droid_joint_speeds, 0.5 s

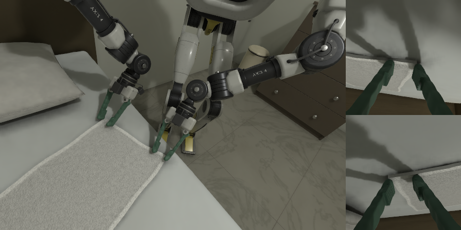R joints 83 34 -141 100 3 -80 155, 381 -365 23, 55 -33 -77, 51 86 0, 35. L joints 69 -4 -114 63 13 -50 83, 483 -134 23, 62 -31 -72, 45 89 0, 35. Torso joints 402. Camera 819 -174 562, -70 9 -71, -8 98 20

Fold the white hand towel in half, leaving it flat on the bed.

[-0.01, -0.01, 0.01, -0.01, 0.00, 0.00, 0.00, 0.80, -0.01, -0.02, 0.00, -0.04, 0.01, 0.02, 0.00, 0.80, 0.000]
